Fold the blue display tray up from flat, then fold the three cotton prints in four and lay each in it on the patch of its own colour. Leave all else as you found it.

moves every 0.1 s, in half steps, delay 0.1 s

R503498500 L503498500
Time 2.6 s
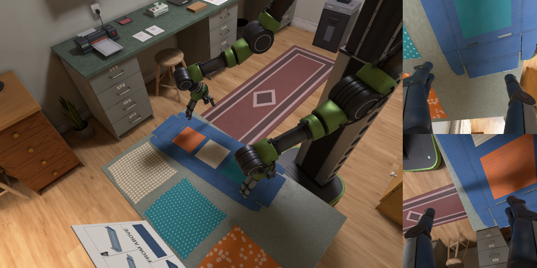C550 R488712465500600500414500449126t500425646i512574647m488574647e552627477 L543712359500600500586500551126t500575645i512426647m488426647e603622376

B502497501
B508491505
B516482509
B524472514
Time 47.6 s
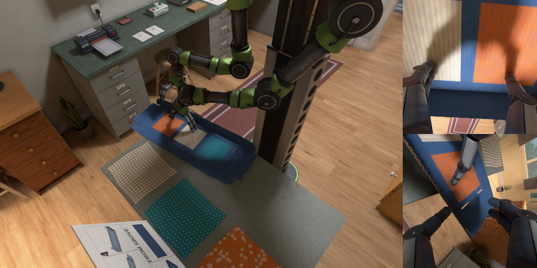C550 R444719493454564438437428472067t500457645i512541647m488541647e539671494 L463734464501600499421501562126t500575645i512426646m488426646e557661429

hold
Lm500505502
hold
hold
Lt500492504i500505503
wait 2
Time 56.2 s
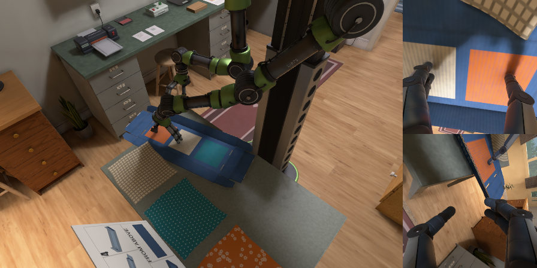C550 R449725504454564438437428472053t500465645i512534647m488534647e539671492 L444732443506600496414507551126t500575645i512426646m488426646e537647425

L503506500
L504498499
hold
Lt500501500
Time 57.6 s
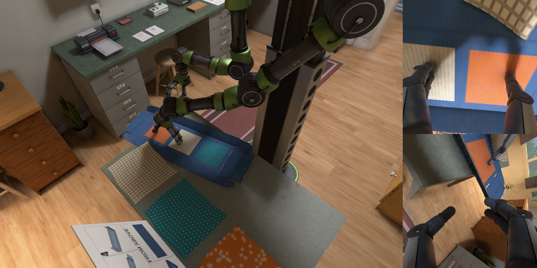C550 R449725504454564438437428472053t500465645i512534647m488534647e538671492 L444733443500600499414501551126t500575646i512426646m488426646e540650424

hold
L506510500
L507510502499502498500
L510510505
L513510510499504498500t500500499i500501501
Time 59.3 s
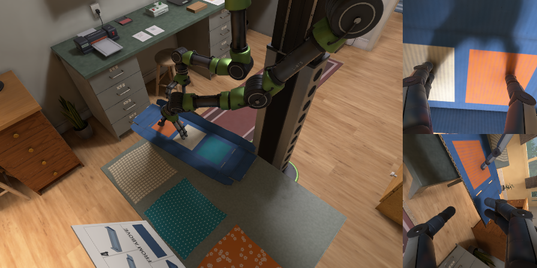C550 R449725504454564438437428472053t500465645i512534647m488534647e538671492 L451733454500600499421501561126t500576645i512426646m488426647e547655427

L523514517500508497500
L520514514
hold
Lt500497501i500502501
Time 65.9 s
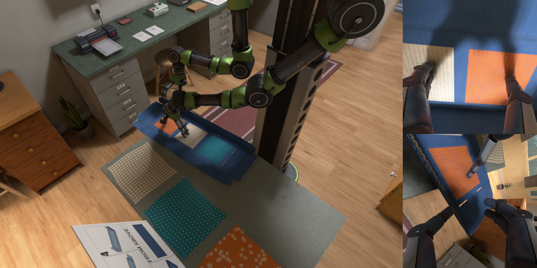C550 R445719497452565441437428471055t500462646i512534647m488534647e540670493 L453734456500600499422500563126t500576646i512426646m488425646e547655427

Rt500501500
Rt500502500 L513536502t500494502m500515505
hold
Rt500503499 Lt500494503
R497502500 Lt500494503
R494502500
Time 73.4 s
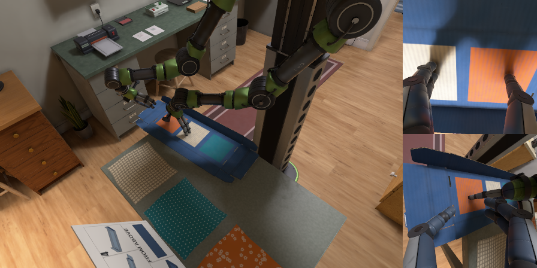C550 R422711477571570495557438446052t500465645i512534647m488534647e477657488 L458733459501600498426502567126t500574646i512431648m488431649e553659428

L546516524502510499500i500498500m500504501
L546516524500510500500m500503501
L546516524500512500500t500496501i500498499m500502500
L545516522i500497499m500501500
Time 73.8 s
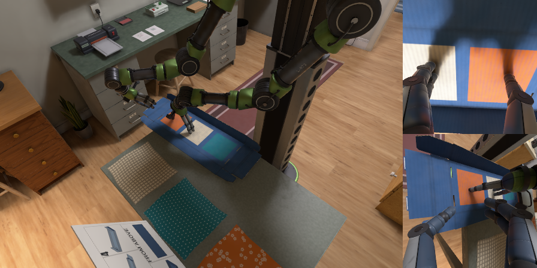C550 R422711477571570495557438446052t500465645i512534647m488534647e477657488 L463733463500600499429501571126t500574646i512429648m488431648e558661428

L542516522502510499500m500501500
L538516517502508499500t500497501i500497499m500501501
L534516516500508497500t500498501m500501501
L529516512t500499501i500498499m500501501
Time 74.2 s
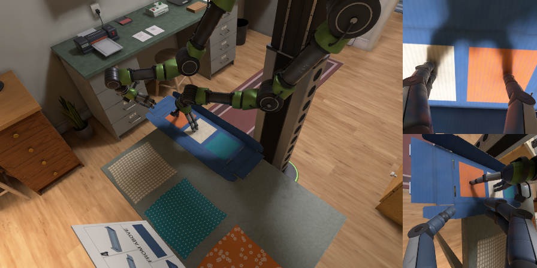C550 R422711477571570495557438446052t500465645i512534647m488534647e477657488 L468733466500600499432500574126t500572646i512427647m488428647e562663428

L523516509500506497500m500501500
L520516504t500499500i500498499m500500499
Lt500500499
Lm500499500
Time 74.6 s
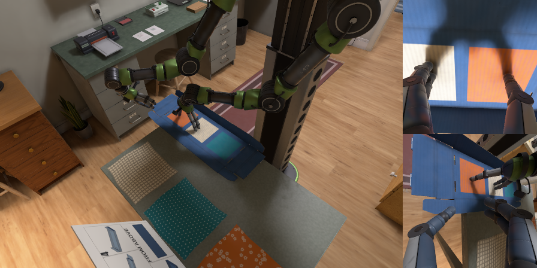C550 R422711477571570495557438446052t500465645i512534647m488534647e477657488 L470733468500600499434500575126t500573646i512426647m488428647e563663428

L514514501499502498500t500501500i500499499m500498500
L513514500
Lm500498500
hold
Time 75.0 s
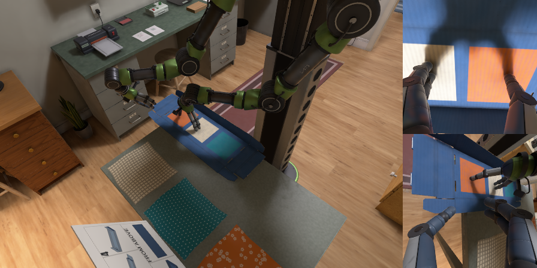C550 R422711477571570495557438446052t500465645i512534647m488534647e477657488 L470733468500600499434501575126t500574646i512425646m488428647e563663428

L511518501i500501500
L511524501i500501501m500498499
L511530501m500497499
L512534498t500501500
L513538497i500502501
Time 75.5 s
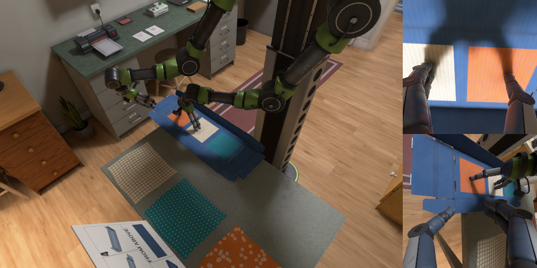C550 R422711477571570495557439446052t500465645i512534647m488534647e477657488 L470733468499600499434500575126t500573646i512424646m488425647e562663428

L513542497
Li500503501
L515544496t500503499
Li500504502m500501500
Lt500504498i500505502
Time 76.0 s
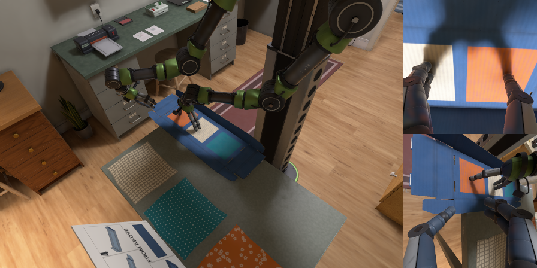C550 R422711477571570495557439446052t500465645i512534647m488534647e477657488 L469734468499600500434500575126t500573647i512424646m488425646e562663428

Lt500504498
Lt500504498i500506502
Lt500504498m500501501
Lt500504498m500502501
R499502498502498499500 Lt500505498i500506502
R499510490502488496500 Li500506503
R502520480502476493500 Li500507503m500502502
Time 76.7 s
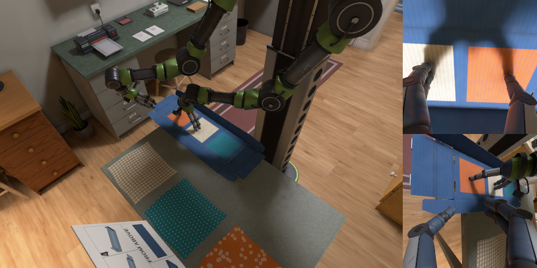C550 R423711477571570497558438446052t500465645i512534647m488534647e477657488 L470734468500600499434500575126t500574645i512425646m488425646e562663428

R502526472504468492500
R504530468504464492500
R503530466504462492500 Li500507503
R504532468502462490500 Lt500505498m500502501
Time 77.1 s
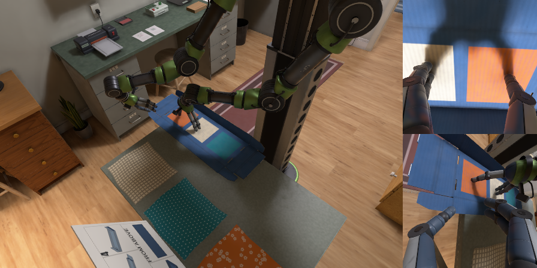C550 R423715472574566511564436457052t500465645i512534647m488534647e474655483 L470734468500600499434501575126t500574646i512425646m488426647e562663428

R504532468502462490500 Li500507503
R504530468502462490500 Li500508503
R506532466502462490500 Lt500505498m500502501
R506534466504464492500
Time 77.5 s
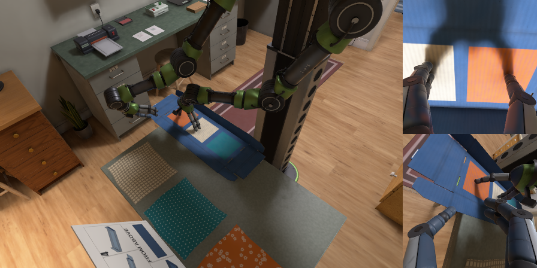C550 R424721467573561530568433472052t500465645i512534647m488534647e472651477 L470734468500600499434501575126t500575645i512425647m488426647e562663429

R508552469502474493500
R509568474
R511572485 Lt500505498
R513562497
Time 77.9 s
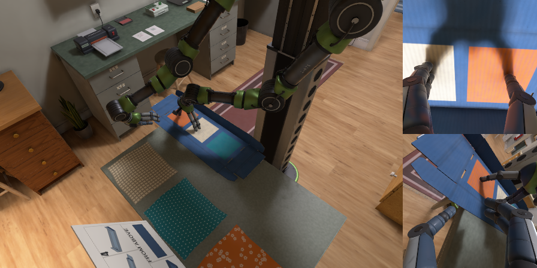C550 R426729463572559537568431477052t500465645i512534647m488534647e466644471 L470734468500600499434501575126t500575645i512426647m488426647e561663429

R516548510 Li500508502
R520536520
R525524526 Lm500502500
R526512528 L513542500
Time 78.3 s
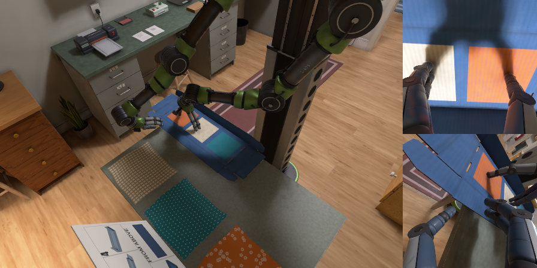C550 R429736466572559537569431477052t500465645i512534647m488534647e467645471 L470734468500600499434501575126t500575645i512426646m488426646e562663428

R525504526
R518498521 Lm500502501
R512496514500500500500 Li500507503
hold
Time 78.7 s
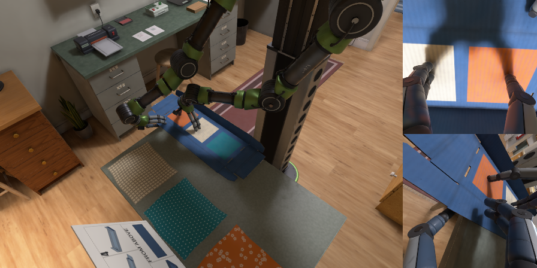C550 R432736468571560537569431477052t500465645i512534647m488534647e475653476 L470734468500600499434501575126t500575645i512426646m488426646e562663428

R501496504
R500498503
Lm500502502
Li500508503
Lm500503502
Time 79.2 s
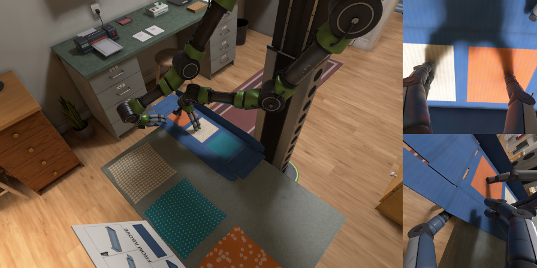C550 R432735469571559537569431477052t500465645i512534647m488534647e476653476 L470734468500600499434501575126t500575646i512426646m488426647e562663429

Lt500506498
R498500501
R498496501
R497494500 Li500507503
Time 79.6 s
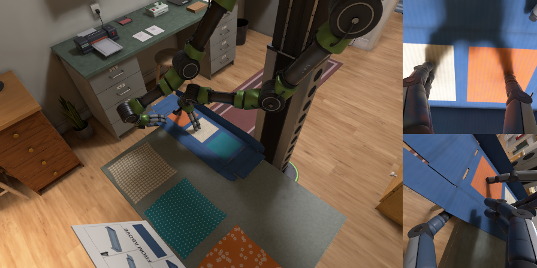C550 R432735469571559537569431477052t500465645i512534647m488534647e476653476 L470733468500600499434500575126t500575646i512426647m488426647e562663428

R497490500498500501500
R496488498
R496486498 Li500507503
R496486498498500501500 Lt500505497
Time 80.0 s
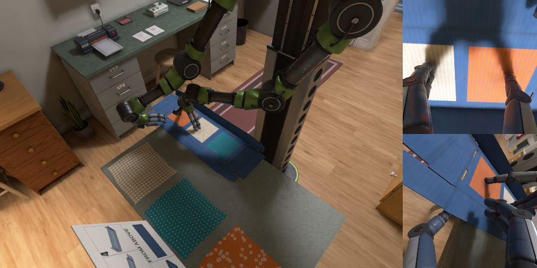C550 R432733468571560537570432477053t500465645i512534647m488534647e477654477 L470733468500600499434500575126t500575646i512426647m488426647e562663428

R497484500
R497484500500500503500 Lm500503501
R497484500500500503500 Lt500505497
R497482500
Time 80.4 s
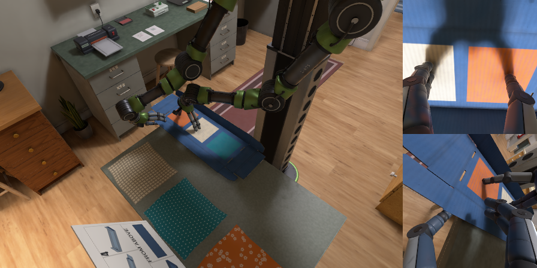C550 R432731468570561536570432478056t500461646i512534647m488534647e479656477 L470734468500600499434501575126t500575645i512426647m488426646e562663429

R498482501498500504500t500504499 Lm500503501
R500480503
R501480504498500504500t500506499
R500480506498500507500t500508499
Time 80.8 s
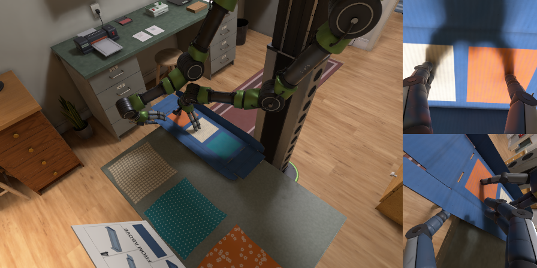C550 R432729468570562536571433478058t500459646i512534647m488534647e481658478 L470734468500600498434501575126t500576645i512426647m488426646e562663429

R500480506498500507500t500510499
R498482504499500508500t500511499 Lm500504501
Rt500512498 Li500508502
R497490503t500513498 Lt500504499m500504502
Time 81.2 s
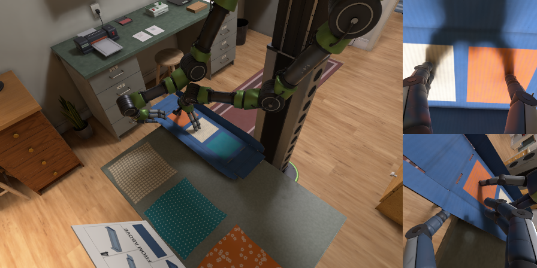C550 R433727469568564535572434480058t500460646i512534647m488534647e484659480 L470734468500600498434501575126t500576645i512426647m488426646e562663429

Rt500513498
Rt500514498
Rt500515498 Li500508503
Rt500515497
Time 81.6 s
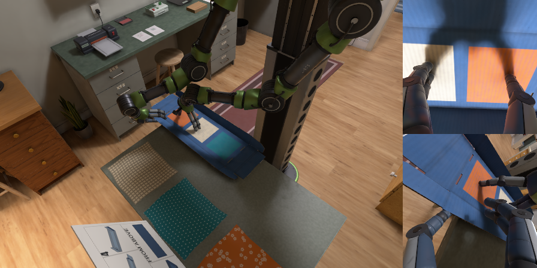C550 R433727469568564535573434480056t500461646i512534647m488534647e484660480 L470734468500600499434501575126t500575645i512426646m488426646e562663428

Rt500515497
Rt500515497
Rt500515497 Lm500505502
R500492500t500516497
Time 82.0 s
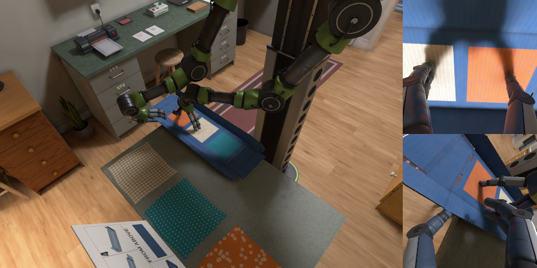C550 R433727469568565535573434480055t500462646i512534647m488534647e484660480 L470734468500600499434501575126t500575645i512426646m488425646e562663428

R503486503498500507500
R506480508496500511500t500516496
R513476512495500515500 Li500509504
R516474515495502515500t500517496
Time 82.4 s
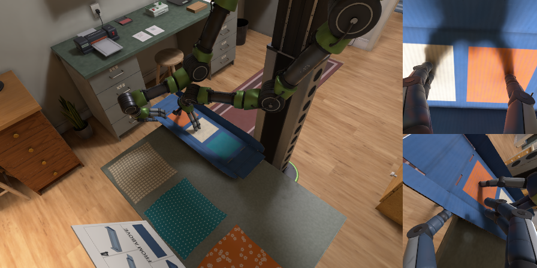C550 R433726470565568533575437481055t500463646i512534647m488534647e488662482 L470734468500600499434501575126t500575645i512426646m488425646e562663428

R520474517495502515500
R521476519495502515500
R524480522496500514500t500518496 Lt500503499m500506503
R528488524496500511500 L512540498t500502499
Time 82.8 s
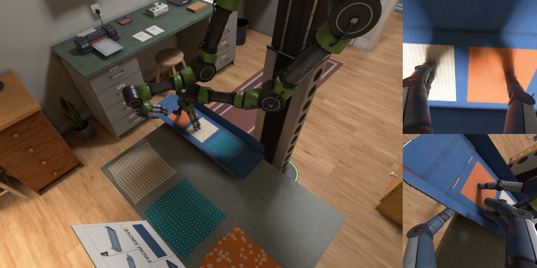C550 R435722472559575530580443483053t500464645i512534647m488534647e496665486 L470734468501600498434502575126t500578645i512427647m488427647e562663429

R499502498500500497500 L500500500500500500500m500504502
L500500500500500500500t500498501m500502501
Li500506502
Rt500511498 Lt500498501i500504501m500501500
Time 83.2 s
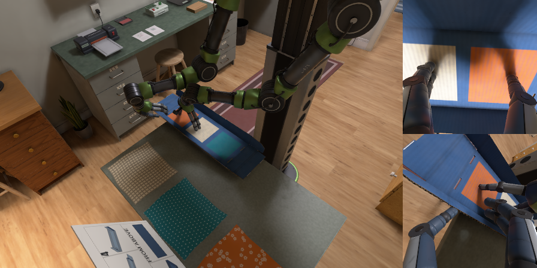C550 R434723472560574530580442484047t500470644i512534647m488534647e495665486 L470733468502600498434503575126t500578644i512430648m488429648e562663428

Rt500509499 Lt500497501i500503501
Rt500507499 Lt500497501i500503500m500500499
Rt500505499 Lt500496501i500502500
Rt500504499 Lm500499500
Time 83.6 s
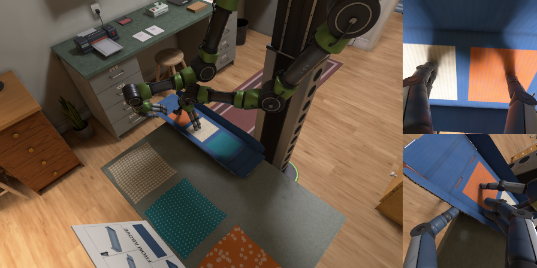C550 R434723472560574530580442484047t500471644i512534647m488534647e495665486 L470733468501600498435502576126t500577644i512428647m488428647e563663428

Rt500503500 Lt500496502i500502501m500499500
Rt500502500 Lt500496502i500502501m500499500
Rt500502500 Lt500495503i500501501
Rt500502500 Lm500499500
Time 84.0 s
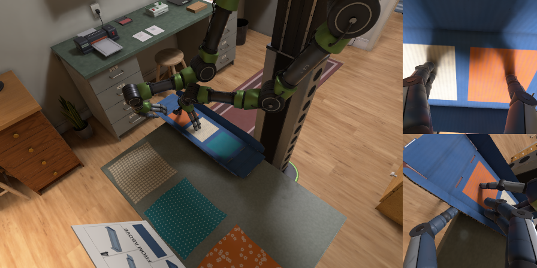C550 R434723471560574530580442484049t500468645i512534647m488534647e495665485 L470733468501600498435502576126t500577645i512428647m488427647e563663428

Rt500502500 Lt500495502i500501500
R504500502t500501500 Lt500494502m500499500
R496502501 Li500501500
R487502500 Li500500501
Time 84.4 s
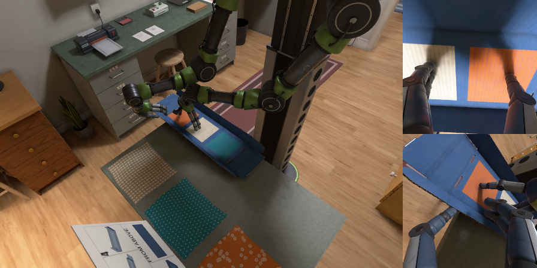C550 R434723471560574530580442484051t500466645i512534647m488534647e494665485 L470733468501600499435502576126t500576645i512428647m488426647e563663428

R476504499t500502500 Li500499500
R466504500t500501500 Lm500500499
R457504502 Lt500495502
R451504505
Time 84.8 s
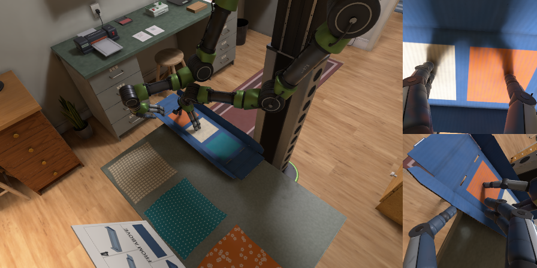C550 R429724471561574530579442483050t500467646i512534647m488534647e489663484 L470733468501600498435502576126t500575645i512427647m488426647e562663428

R448502510t500499500
R449500514t500498500
R452498520 Lt500496502m500500501
R460496521
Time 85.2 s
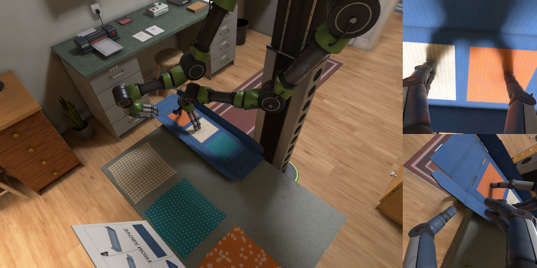C550 R421724474561574530579441483052t500465645i512534647m488534647e481659483 L470733468501600499435501576126t500575646i512427647m488426646e562663428

R475496516t500499500
Lm500501500
R497498503
hold
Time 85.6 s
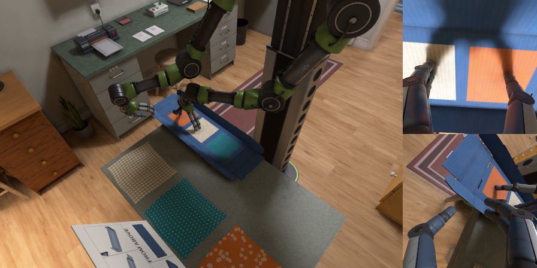C550 R417724476560574530580442483052t500465645i512534647m488534647e478657483 L470733468500600499435501576126t500575646i512427647m488427647e563663428

hold
hold
Lt500497501
R504498499
R507496499
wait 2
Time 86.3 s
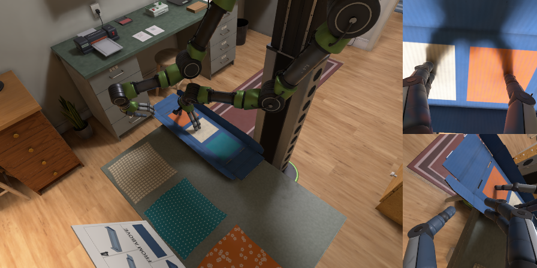C550 R417724475560574530580442483052t500465645i512534647m488534647e479657483 L470733468500600499435501576126t500575646i512427647m488427647e563663428

hold
L504502499
L504494499
L505484496
L512474490
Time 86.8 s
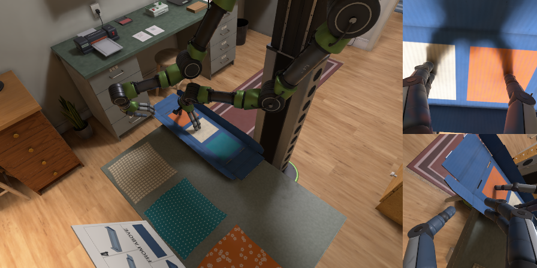C550 R418724475560574530580442483052t500465645i512534647m488534647e479657483 L470732468501600498435502576126t500573646i512427647m488427647e563663428

L521468482500498500500t500499501
L529474475t500502499
L532482473t500503499
L535492470500498500500
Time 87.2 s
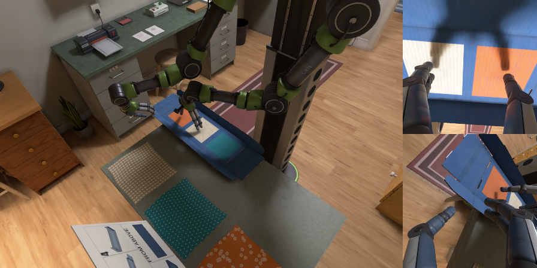C550 R418723475560574530580442483052t500465645i512534647m488534647e479657483 L474728464501600498434502575126t500574646i512427647m488427647e567665426

L535496470
L538502468500498500500
L540504466
L543508464500498500500
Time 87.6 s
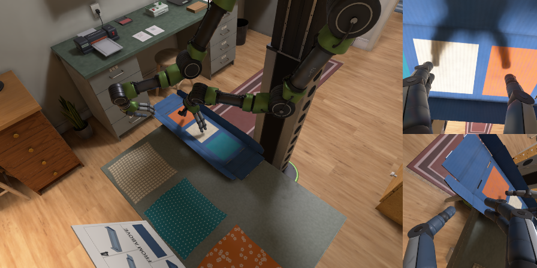C550 R417724475560574530580442483052t500465645i512534647m488534647e479657483 L479728459501600498433502574126t500575646i512427647m488427647e574668423

L544510462
L546514461501498502500
L544514462
L534512472
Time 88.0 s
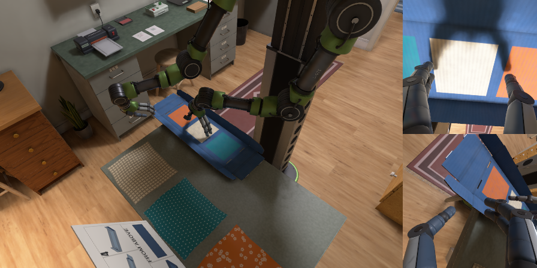C550 R418724475560574530580442483052t500465645i512534647m488534647e479657483 L486730453500600499432501574126t500575646i512427647m488427647e582670420

hold
hold
L504500499
hold
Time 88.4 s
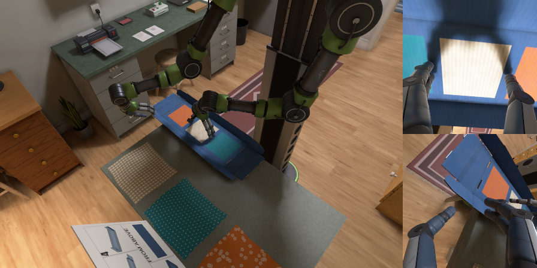C550 R418724475560574530580442483052t500465645i512534647m488534647e479657483 L488731451500600499432501574126t500575646i512427647m488427647e584670420

hold
L504500499
L503504500
L503506500
L503508500
L503508500
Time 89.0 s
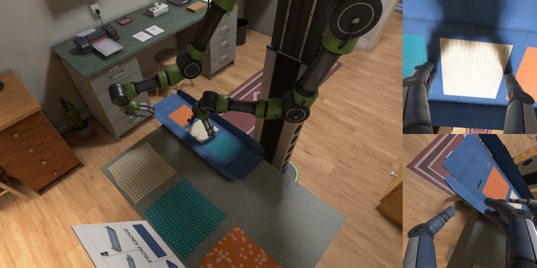C550 R418724475560574530580442483052t500465645i512534647m488534647e479657483 L488732451500600499432501574126t500575646i512427647m488427647e584670420

L503510500503500500500
L503510500
L503510500
L503498500
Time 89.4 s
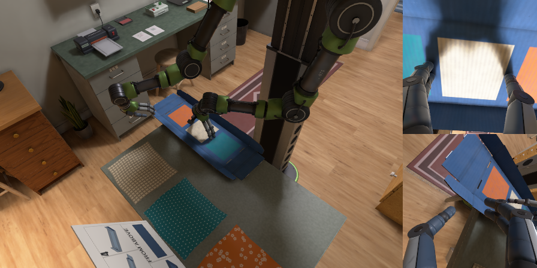C550 R418724475560574530580442483052t500465645i512534647m488534647e479657483 L488733452500600500432500574126t500575646i512426647m488426646e584670419

hold
hold
hold
hold
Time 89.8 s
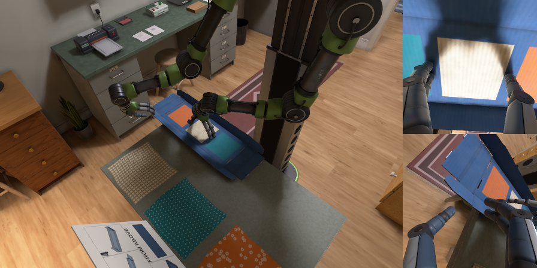C550 R417724475560574530580442483052t500465645i512534647m488534647e479657483 L488733452500600500432500574126t500575646i512426647m488426646e584670419

hold
Lt500500499
L502504499
L502510499
L502516499
L503520500
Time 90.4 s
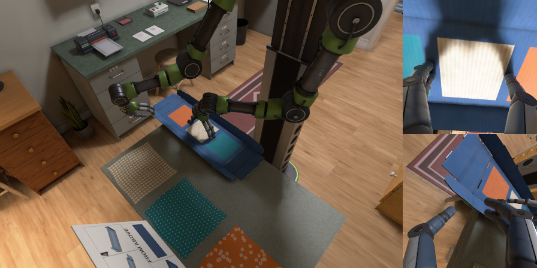C550 R418724475560574530580442483052t500465645i512534647m488534647e479657483 L488733452500600500432500574126t500575645i512426646m488426646e584670420

L504524499t500499501i500501500
L504526499500500500500
L506526498i500503501
L506528498m500503502
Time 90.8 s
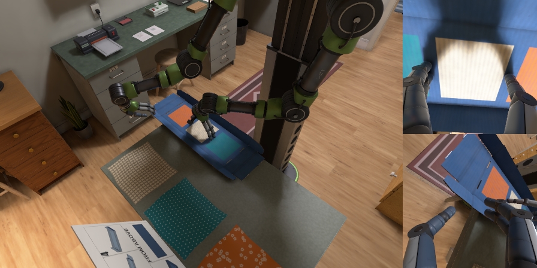C550 R418723475560574530580442483052t500465645i512534647m488534647e479657483 L487734452500600500432500574126t500575645i512424645m488424645e583670420

Li500504502m500504502
L507530496i500505502m500505502
Li500506503m500506503
Lt500501500
Li500507503m500507503
Li500507503m500507503
Li500507503m500508503
Li500508503
R506500495502500499500 L506530498m500508503
R520504483505502493500 Li500508503
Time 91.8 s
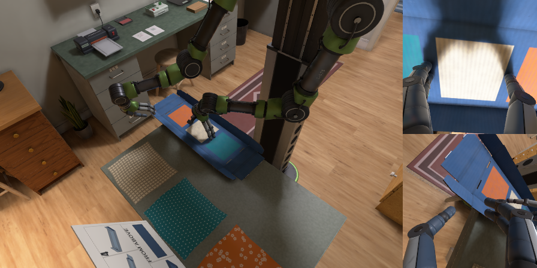C550 R418723475560574530580442483052t500465645i512534647m488534647e479657483 L488734452500600500432500573126t500575645i512424646m488424646e583670420

R532506470507502489500 Li500508503m500509503
R541508462508502485500 L506528498i500509503
R546510458510502484500
R546510458511504482500 Li500509504m500509504
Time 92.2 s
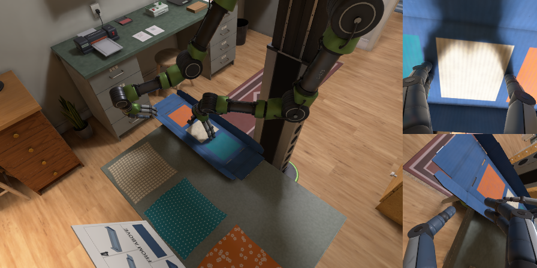C550 R423724471565569532576438480052t500465645i512534647m488534647e479656480 L488734452500600500432500573126t500576645i512425646m488425646e583670420

R548512464510504484500 Lt500499501i500509504m500509504
R544514481 Lm500510504
R543516498 Li500510504
R536514511
